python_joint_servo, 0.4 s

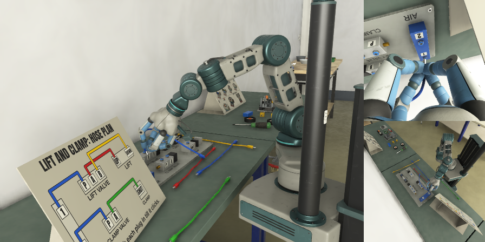R joints 48 -118 16 102 25 30 -4, 456 294 137, 50 30 -81, 42 73 54, 5, tips 0 -10 152, 7 0 151, 0 14 154, -14 0 154. Torso joints 543. Base. Camera -464 916 521, 74 -62 -26, -65 -76 -3
arm.servo_j([0.831, -2.060, 0.274, 1.783, 0.443, 0.528, -0.071])
arm.gripper.move(0.005)
arm.move_thumb(0.000, -0.010, 0.152)
arm.move_index(0.007, 0.000, 0.151)
arm.move_middle(0.000, 0.014, 0.154)
arm.move_ring(-0.014, 0.000, 0.154)
torso.move(0.543)
base.move(0.000, 0.000, 0.000)

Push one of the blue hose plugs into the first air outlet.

arm.servo_j([0.718, -1.991, 0.489, 1.729, 0.667, 0.238, -0.227])
arm.gripper.move(0.000)
arm.move_thumb(0.000, 0.004, 0.144)
arm.move_index(-0.014, 0.000, 0.136)
arm.move_middle(0.000, -0.015, 0.134)
arm.move_ring(0.015, 0.000, 0.134)
